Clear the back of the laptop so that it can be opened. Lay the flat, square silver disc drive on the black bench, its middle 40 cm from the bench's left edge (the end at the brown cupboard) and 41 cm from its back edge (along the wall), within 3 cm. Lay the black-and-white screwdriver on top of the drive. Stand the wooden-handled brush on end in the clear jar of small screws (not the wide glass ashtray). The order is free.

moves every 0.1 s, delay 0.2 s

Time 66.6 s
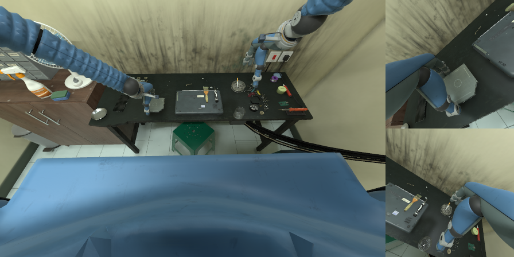C559 R578612406501600500499500600154t526483696i537667699m507668700r478668694e586456309 L421674404483599499502499400122t527499699i541351700m511351700r482431590e375521329

L483502493500500502500e495504498
L488501494e496506499
L493500496e500505501
Le502504502
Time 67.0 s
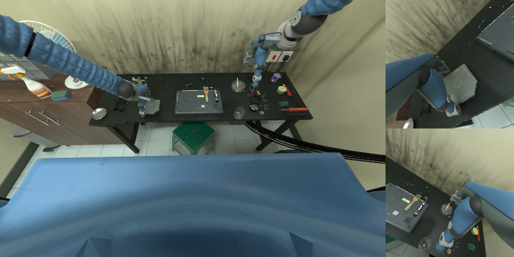C559 R578612406501600500499500600154t526483696i537667699m507668700r478668694e586456309 L414676402481598499503500400122t527499699i541351700m511351700r482431590e372521327

Lt499479501i500511501
hold
hold
hold
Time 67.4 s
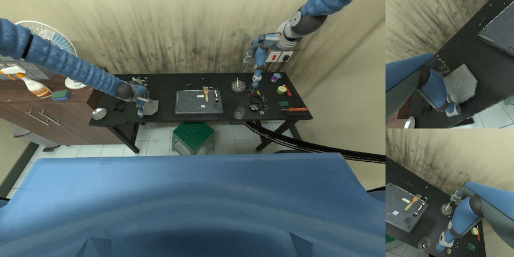C559 R578612406501600500499500600154t526483696i537667699m507668700r478668694e586456309 L412676401480598499503500400122t527499699i542351700m511351700r482431590e371522327

hold
L501497499
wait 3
L501498499
hold
L500499500
hold
L500500500
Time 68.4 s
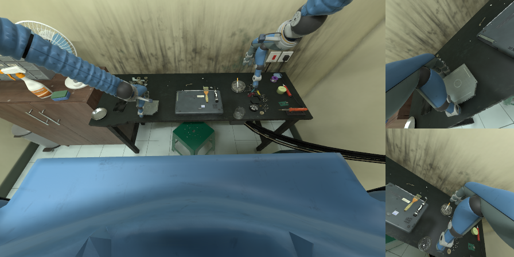C559 R578612406501600500499500600154t526483696i537667699m507668700r478668694e586456309 L412676401480598499503499400122t526499699i542351700m511351700r482431590e371522327

L501501499500500501500
L501502499
L501502499
L500501499
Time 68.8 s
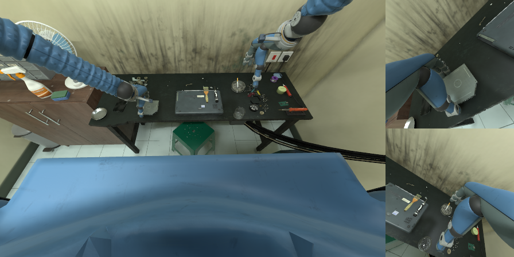C559 R578612406501600500499500600154t526483696i537667699m507668700r478668694e586456309 L412677402480598499503499400122t526499699i542351700m511351700r482431590e372522328

L500501500
L500502500
L501502499
L501502499
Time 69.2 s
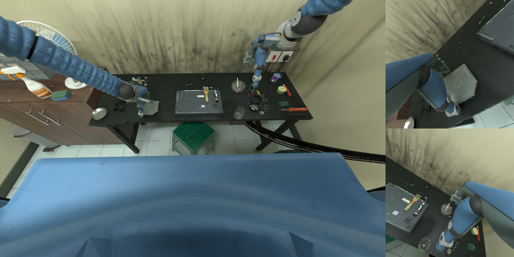C559 R578612406501600500499500600154t526483696i537667699m507668700r478668694e586456309 L412678402479598499503499400122t526499699i542351700m511351700r482431590e373523328

L500501499
L500500499
L500500499
L500498499
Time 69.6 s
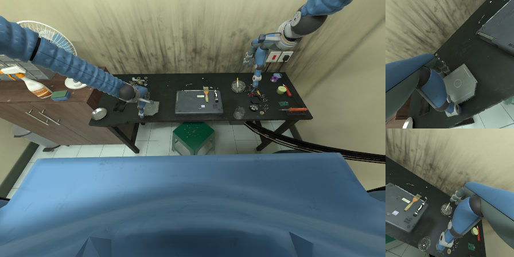C559 R578612406501600500499500600154t526483696i537667699m507668700r478668694e586456309 L412679402479598499503499400122t526499699i542351700m511351700r482431590e373524328

hold
hold
hold
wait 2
L500498498500500501500t500488501i500506501m500506500
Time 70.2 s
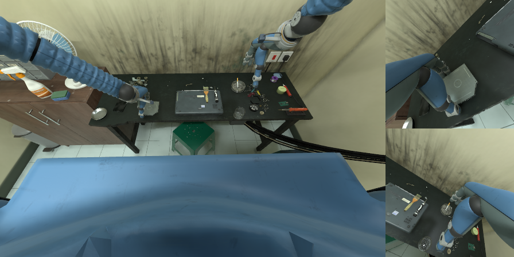C559 R578612406501600500499500600154t526483696i537667699m507668700r478668694e586456309 L412679402479598499503500400122t526499699i542351700m511351700r482431590e373524328

Lt500499500i500501500m500501500
Lt500501500i500499500m500499500
Lt500502500i500497500m500497500
Lt500503500i500496500m500496500
Lt500507500i500493500m500491500r500501503
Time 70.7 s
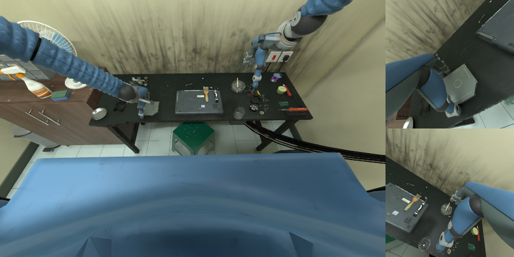C559 R578612406501600500499500600154t526483696i537667699m507668700r478668694e586456309 L412679402479598499503500400128t526502698i542348700m511349700r482431590e373524329

Lt500508500i500493500m500491500r500502508
Li500495500r500504510
Lt500502500r500503510
Lr500501507
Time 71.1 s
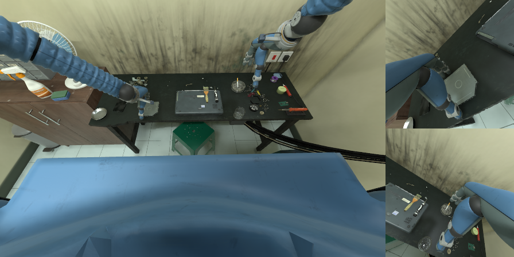C559 R578612406501600500499500600154t526483696i537667699m507668700r478668694e586456309 L412679402479598499503500400144t526510698i542340700m511340700r482434598e373524329

Li500499500r500500505
hold
hold
L500493499500500499500
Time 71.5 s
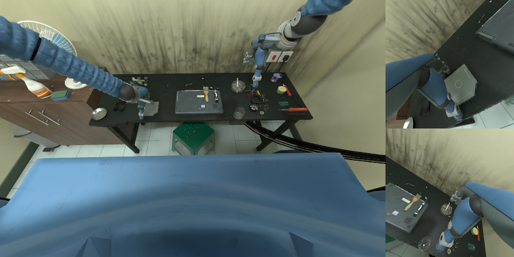C559 R578612406501600500499500600154t526483696i537667699m507668700r478668694e586456309 L412679402479598499502499400146t526511698i542339700m511339700r482436606e373524329

L500488499
L499480500500500498500
L498474499499500497500
L497467498499500496500
L494462497499500496500e488474486
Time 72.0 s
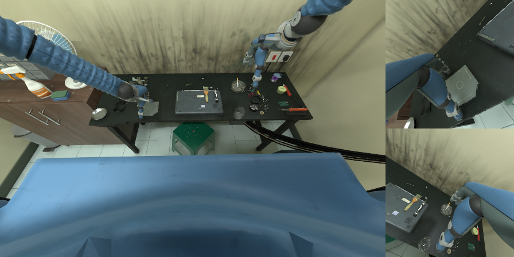C559 R578612406501600500499500600154t526483696i537667699m507668700r478668694e586456309 L412675402480598499502500400146t526511698i542339700m511339700r482436606e371520327

L489461495499500496500
L483463493499500496500
L475467491499500496500
L469471489500500496500
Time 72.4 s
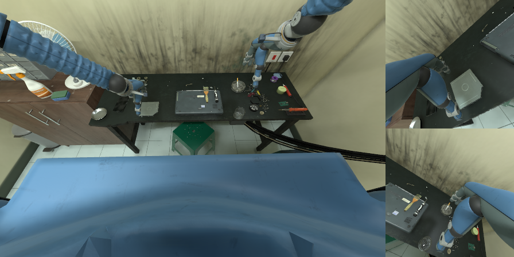C559 R578612406501600500499500600154t526483696i537667699m507668700r478668694e586456309 L410664401485599499502499400146t526511698i542339700m511339700r482436606e365510320

L464474488500500496500
L464475488
L463475488499499497500e481483473
L464474487499499497500e483482473
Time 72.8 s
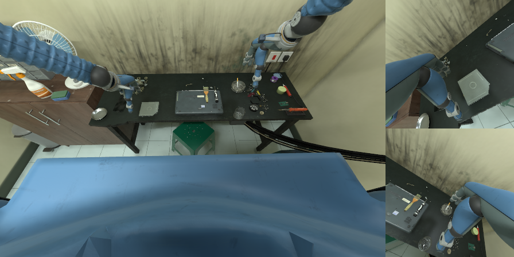C559 R578612406501600500499500600154t526483696i537667699m507668700r478668694e586456309 L400654398490599499502500400146t526511698i542339700m511339700r482436606e355504309

L463474486499499497500e484481472
L463473486499500497500e488479473
L462473486499500497500
L463474487499500497500
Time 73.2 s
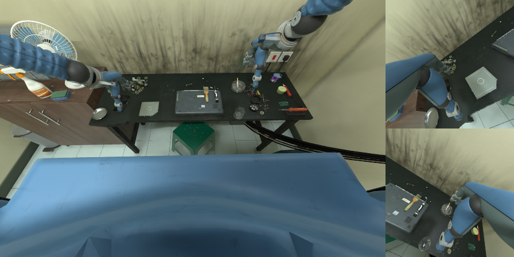C559 R578611406501600500499500600154t526483696i537667699m507668700r478668694e586456309 L389646394494600500502500400146t526511698i542339700m511339700r482436606e347498296

L467476488499499498500
L472479490499499498500
L479483492
L484487494
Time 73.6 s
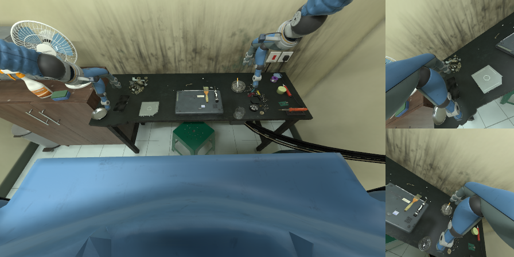C559 R578611406501600500499500600154t526483696i537667699m507668700r478668694e587456309 L377638390499600500501500400146t526511698i542339700m511339700r482436606e343492286

L491491496
hold
hold
hold
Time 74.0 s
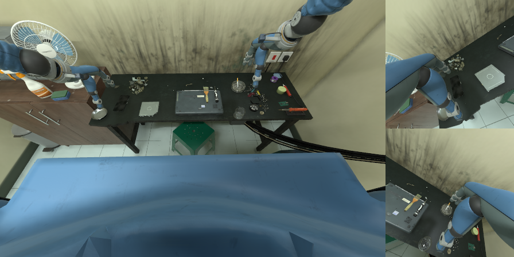C559 R578612407501600500499500600154t526483696i537667699m507668700r478668694e587456309 L373635389500600499501499400146t526511698i542339700m511339700r482436606e344488284

hold
L500498499
Ri501500500m501500500r500487502 L500498499500500500500
Ri503500500m502500500r500441493
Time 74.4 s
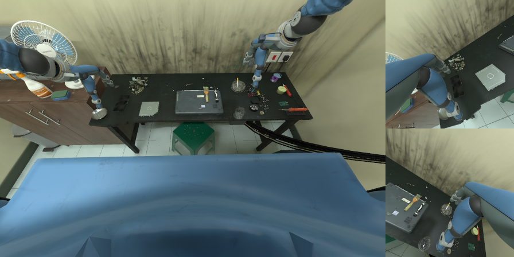C559 R578612407501600500499500600154t526483696i537667699m507668700r478668694e586456309 L372635389499600499502499400146t526511698i542339700m511339700r482436606e345487285

Ri504500500m503500500r502403452
Rm503500500r503420421
Rr503464432
Rr502494467
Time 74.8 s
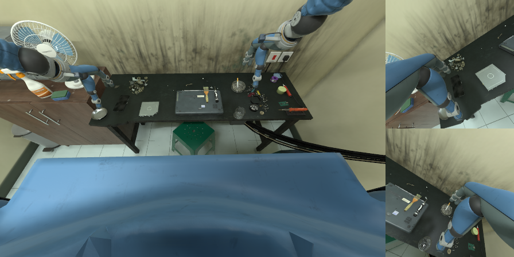C559 R578611407501600500499500600154t526483696i541667699m510668700r480570645e586456309 L372635389499600499502499400146t526511698i542339700m511339700r482436606e345487285

Rr501500487
Rr500500493
R500500499500499500500t500508502i501488501m500492500
R499501500500497500500t500512502i501484501m500488500
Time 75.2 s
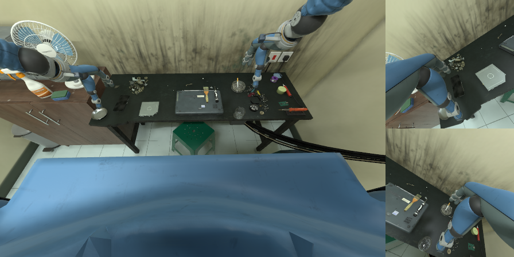C559 R578612407501600500499500600154t526482696i541667699m511668700r482564609e586456309 L372635389499600499502499400146t526511698i542339700m511339700r482436606e345487285

R497504501500495500500i500487500m500488500r500500499
R494507502500492500500t500511500i500489500m500488500
R492510503500489501500t500510500i500488500m500488500
R490512504500486501500t500510500i500488500m500488500
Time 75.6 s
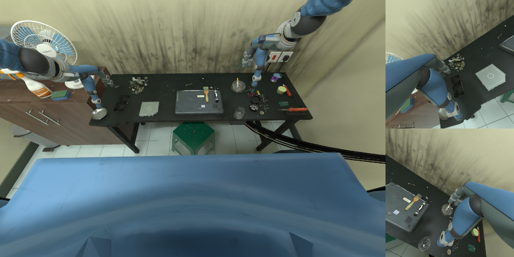C559 R577613407502600500494500600129t526496698i542648700m511653700r481564607e589458310 L372635389499600499502499400146t526511698i542339700m511339700r482436606e345487285

R489514505501485501500t500510500i500488500m500488500
R488514507501484501500t500510500i500488500m500488500
R487515507501484501500t500509500i500488500m500488500
R488515508501484501500t500509500i500488500m500488500
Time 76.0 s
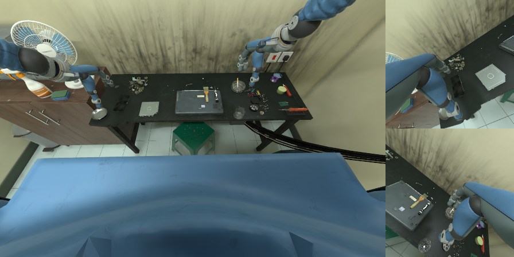C559 R574617409502600500479501598102t527508698i542634700m511639700r481564606e600464314 L372635389499600499502499400146t526511698i542339700m511339700r482436606e345487285

R488515508501484501500t500509500i500488500m500488500
R488514508501483502500t500509500i500488500m500488500
R488514508501483502500t500510500i500490500m500488500
R489514507501483502500t500510500i500495500m500489500
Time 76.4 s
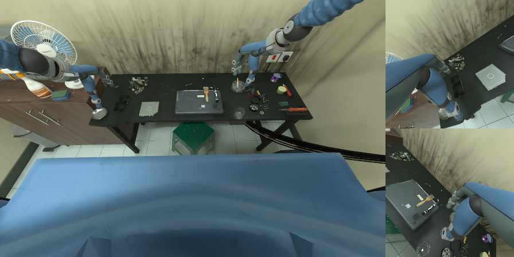C559 R569623412503600499461502592075t527520698i542618700m511623700r481564606e612473317 L372635389499600499502499400146t526511698i542339700m511339700r482436606e345487285

R488514507501484502500t500511500i500497500m500495500
R487514508501484502500t500512500m500497500
R487514508502484502500t500502499i500498499m500498499
R487513508502484502500t501509498i499495499m500493498r500501497
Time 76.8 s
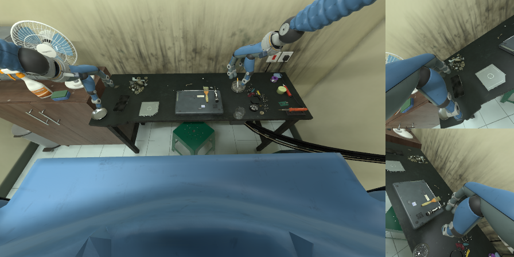C559 R565628414502600499443502582052t527532698i542610700m511611700r481564606e624487321 L372634389499600499502499400146t526511698i542339700m511339700r482436606e345487285

R488514506502484502500t500503499i500499500m500499500r500501500
R488514506501484502500t500510499i500497500m500498500r500500498
R488515505501484502500t499499501i501503501m500503501r500499502 L501498498
R487515505501484502500t499499501
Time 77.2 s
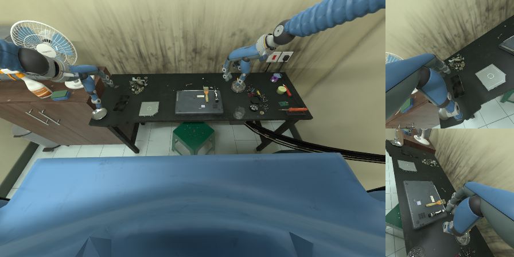C559 R560633417502600500429502570041t527540697i541607699m511608699r481565605e632502324 L372635389499600499502499400146t526511698i542339700m511339700r482436606e345487285

R487515505501484502500
R486515506501484502500t500499500i500501500
R486515506501484502500
R485515506501484502500
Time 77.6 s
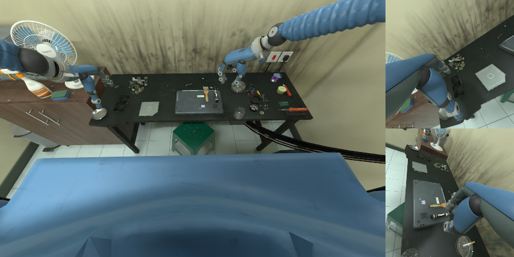C559 R555638420502600500416501555043t526540698i542609700m511609699r481564607e633516328 L372635389499600499502499400146t526511698i542339700m511339700r482436606e345487284

R486515506501484501500
R487515506501484501500
R488516506501484501500
R489517506501484501500
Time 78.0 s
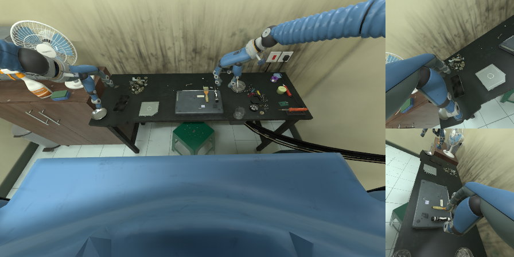C559 R550644422501600501407500537044t526540698i542610700m511610699r481564607e630528332 L372635388499600499502499400146t526511698i542339700m511339700r482436606e345487284

R490518506501485501500
R491518505500487500500
R493519504500489500500
R494519503501491500500
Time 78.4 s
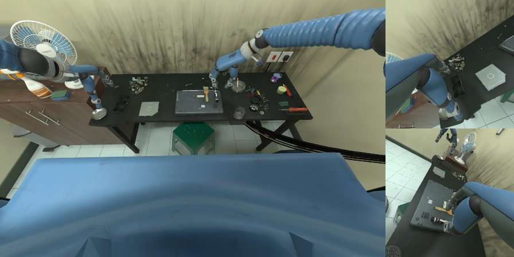C559 R547649425499600501402499519044t526540698i542610700m511610699r481564607e622539337 L372635388499600499502499400146t526511698i542339700m511339700r482436606e345487284

R495520502501492501500
R497521502501492501500
R498519501501493501500
R500518501501494500500
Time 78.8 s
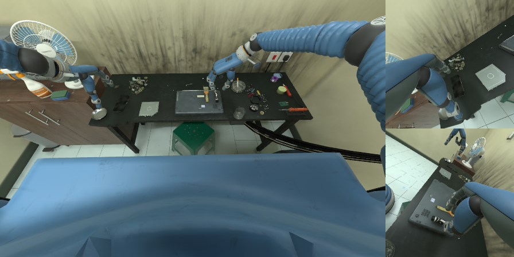C559 R544656426499600501400499508044t526540698i542610700m511610699r481564607e616547340 L372635388499600499502499400146t526511698i542339700m511339700r482436606e345487284

R500514500501495500500
R500510500501496500500
R501506498
hold
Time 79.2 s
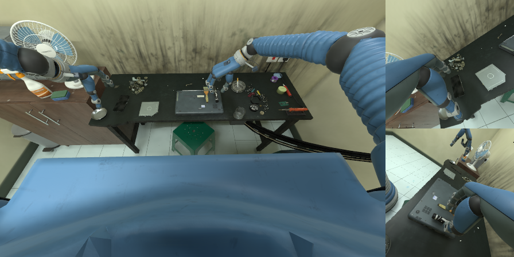C559 R544663427498600501400498500044t526540698i542610700m511610699r481564607e611552341 L372635388499600499502499400146t526511698i542339700m511339700r482436606e345487284

R501500498
hold
hold
hold
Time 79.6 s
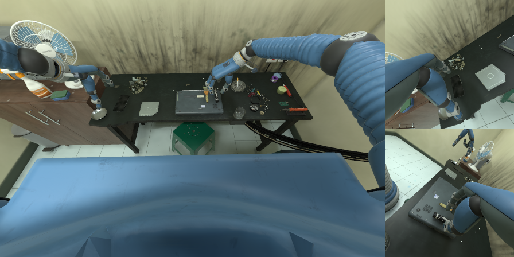C559 R544664427498600501400498499044t526540698i542610700m511610699r481564607e610553341 L372635388499600499502499400146t526511698i542339700m511339700r482436606e345487284

R501498498
R502497497
hold
R502497497
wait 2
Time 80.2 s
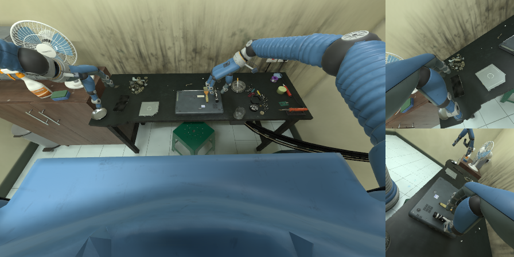C559 R544664426498600501400498499044t526540698i542610700m511610699r481564607e611553341 L372635388499600499502499400146t526511698i542339700m511339700r482436606e345487284

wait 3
R501500499
R500502499
R500504499
R499505498
R500505498
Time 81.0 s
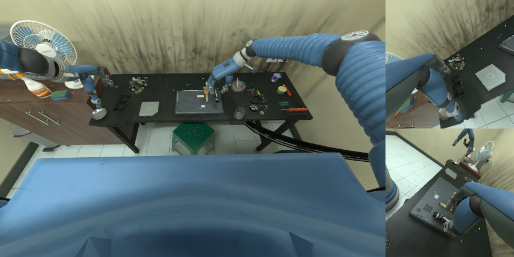C559 R544664427498600501400498499044t526540698i542610700m511610699r481564607e610553341 L372635388499600499502499400146t526511698i542339700m511339700r482436606e345487284

R500504498
R501504498500500499500
R501503498
R500504498
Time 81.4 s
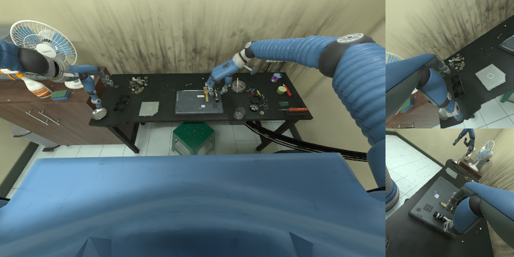C559 R544666427498600501400498499044t526540698i542610700m511610699r481564607e609555341 L372635388499600499502499400146t526511698i542339700m511339700r482436606e345487284

R500504498500500500500
R500505498
R501505499
R501504499
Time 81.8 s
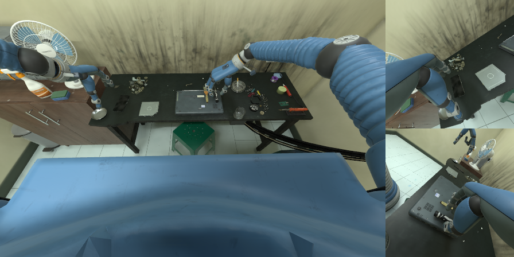C559 R543669427498600501400498499044t526540698i542610700m511610699r481564607e608556342 L372635388499600499502499400146t526511698i542339700m511339700r482436606e345487284

R501504499
R500505499
R500505498
R501505498
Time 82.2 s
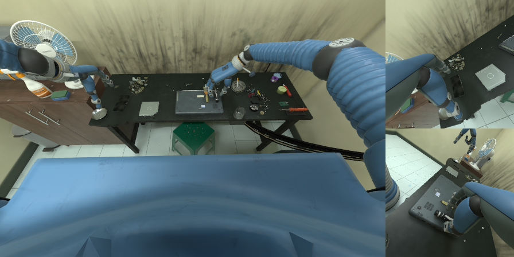C559 R543670427498600501400498499044t526540698i542610700m511610699r481564607e607558342 L372635388499600499502499400146t526511698i542339700m511339700r482436606e345487284

R502504498
R502504498
R501503498
R501502498
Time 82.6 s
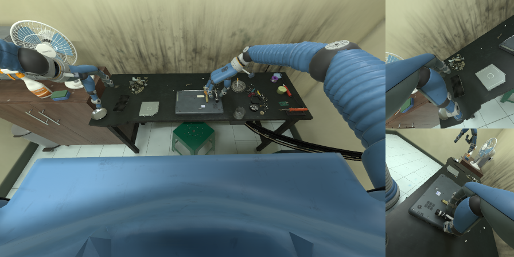C559 R543673427498600501400498499044t526540698i542610700m511610699r481564607e606559342 L372635388499600499502499400146t526511698i542339700m511339700r482436606e345487284

R501501498
R502500498
hold
hold
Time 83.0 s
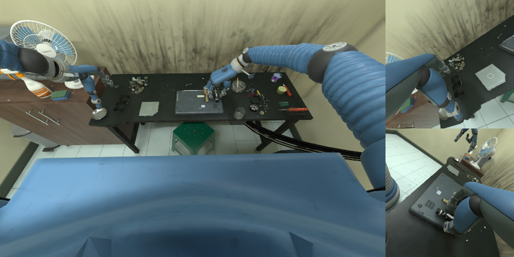C559 R544674427498600501400498499044t526540698i542610700m511610699r481564607e605560342 L372635388499600499502499400146t526511698i542339700m511339700r482436606e345487284

Rt500506500i500493500m500494500
R501500498t500512500i500488500m500489500
Rt500511500i500487500m500488500
Rt500499500i499486500m500488500
Rt500503499i499499499m500501500r500500499
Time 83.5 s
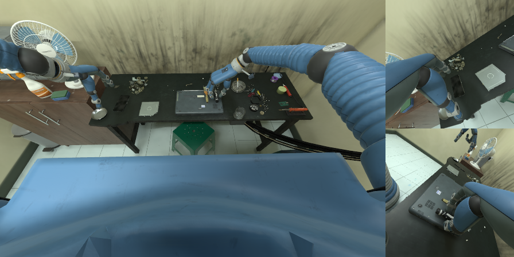C559 R544674427498600501400498499026t527546699i542598700m511598700r481564607e605560342 L372635388499600499502499400146t526511698i542339700m511339700r482436606e345487284

Rt500509498i499497498m500499499r500501496
Rt501511498i499498498m500499499r500500495
Rt500510498i500496499r500500495
Rt500509498m500497499r500500495
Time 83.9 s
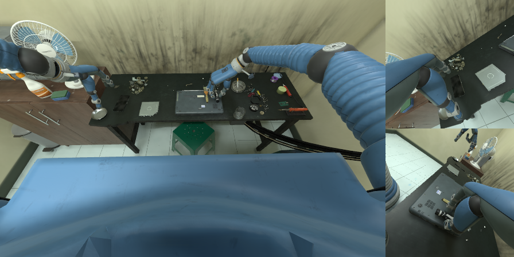C559 R544674427499600501400499499021t527549698i541596699m511596699r481565603e605560342 L372635388499600499502499400146t526511698i542339700m511339700r482436606e345487285

Rt501510498i500496499r500501495
Ri499496499r500501496
Rt501511497i499495499m500496498r500501496
Rt501512497r500501496
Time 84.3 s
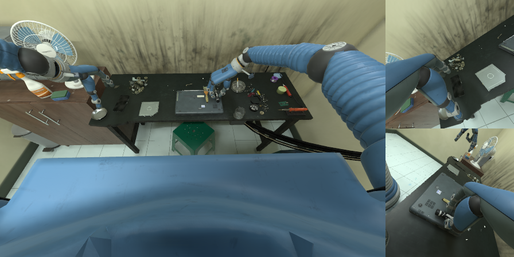C559 R544674427499600501400499499020t527550698i542595699m511596699r481566596e605560342 L372635388499600499502499400146t526511698i542339700m511339700r482436606e345487284

Rt501513497
Ri499494498m500496498r500502497
hold
hold
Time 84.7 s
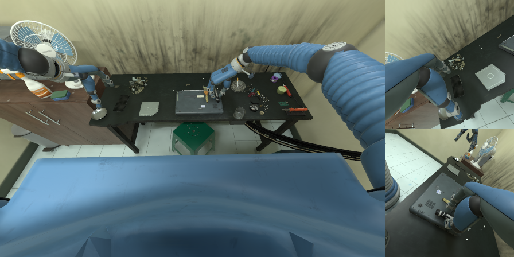C559 R544674427499600501400499499019t527550698i542595699m511596699r481567592e605560342 L372635388499600499502499400146t526511698i542339700m511339700r482436606e345487284

R499500497t501513497r500501499
R499499497
R499497497
R499495498
R499492498
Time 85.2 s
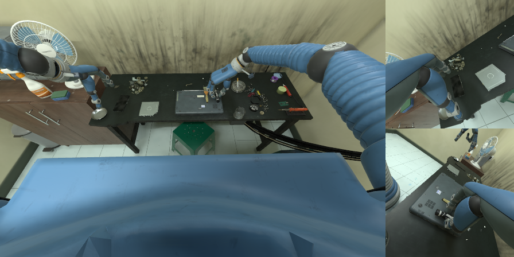C559 R544674427499600501400499499019t526550698i541594699m511596699r481569591e605560342 L372635388499600499502499400146t526511698i542339700m511339700r482436606e345487284

R500489498
R500488498
R500488498
R500489498
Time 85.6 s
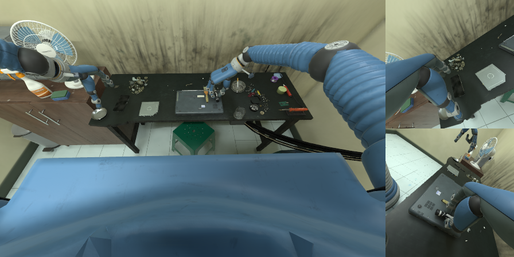C559 R543672427499600501400499499019t526551698i542595699m511596699r481569591e607558342 L372635388499600499502499400146t526511698i542339700m511339700r482436606e345487284

R500490498
R500491498
R501492498
hold
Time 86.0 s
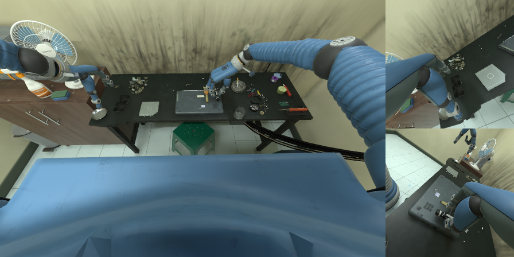C559 R543669427498600501400498499019t526551698i542595699m511596699r481569591e608556342 L372635388499600499502499400146t526511698i542339700m511339700r482436606e345487284

hold
hold
hold
R497494498e490510502
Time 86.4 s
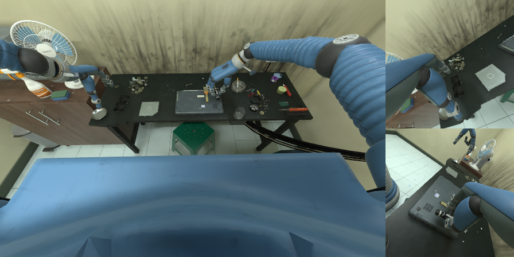C559 R543668427498600501400498499019t526551698i542595699m511596699r481569591e608555342 L372635388499600499502499400146t526511698i542339700m511339700r482436606e345487284

R493489497500501500500e492504502
R486483496500502500500
R480480495500503500500
R472481492500505500500
R465487490500507500500
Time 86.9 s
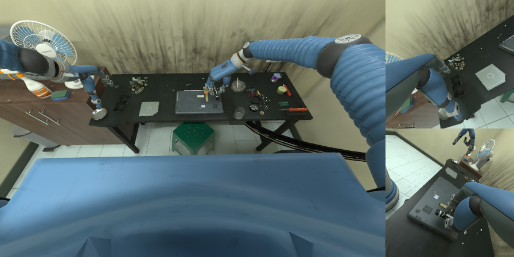C559 R540665426498600501400498500019t526551698i542595699m511596699r481569591e609553342 L372635388499600499502499400146t526511698i542339700m511339700r482436606e345487284

R459491489500508501500
R456494489500509501500
R453496489500509501500
R452498489500509501500
